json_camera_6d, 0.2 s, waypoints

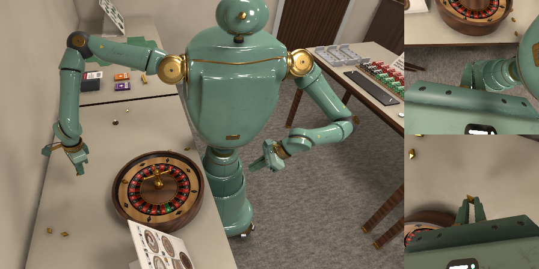R -478 140 1007, -11 77 63, -66 -53 53, 13. L 194 128 991, -68 53 51, 3 -68 73, 4. Base. Camera 1754, 3 -73 -68
{"right": {"position": [-0.478, 0.140, 1.007], "rotation": [-0.742, 0.362, -0.565, -0.662, -0.528, 0.531], "gripper": 0.013}, "left": {"position": [0.194, 0.128, 0.991], "rotation": [-0.734, -0.509, -0.449, 0.025, -0.682, 0.731], "gripper": 0.004}, "base": [0.000, 0.000, 0.000]}

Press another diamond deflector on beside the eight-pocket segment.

{"right": {"position": [-0.450, 0.151, 0.994], "rotation": [-0.630, 0.439, -0.640, -0.772, -0.444, 0.456], "gripper": 0.000}, "left": {"position": [0.195, 0.128, 0.991], "rotation": [-0.734, -0.509, -0.449, 0.025, -0.682, 0.731], "gripper": 0.007}, "base": [0.000, 0.000, 0.000]}
